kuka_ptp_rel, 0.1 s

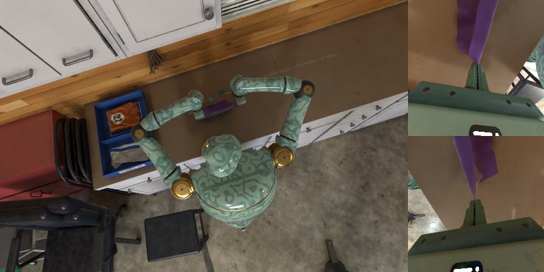R joints 130 41 -97 114 143 -110 18, 457 -158 167, 13 0 -99, 99 0 13, 2. L joints 128 25 -95 106 142 -107 25, 456 66 163, 12 1 -99, -99 1 -12, 1. Torso joints 252. Base. Camera -62 63 1246, 33 1 -94, -28 -95 -11

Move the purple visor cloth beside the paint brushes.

R: PTP_REL {A1 -0.23, A2 0.49, A3 -0.30, A4 2.43, A5 -0.28, A6 0.86, A7 1.33}
R: GRIP(0.1)
L: PTP_REL {A1 -0.50, A2 0.63, A3 -0.16, A4 2.44, A5 -0.38, A6 1.21, A7 1.10}
L: GRIP(0.0)
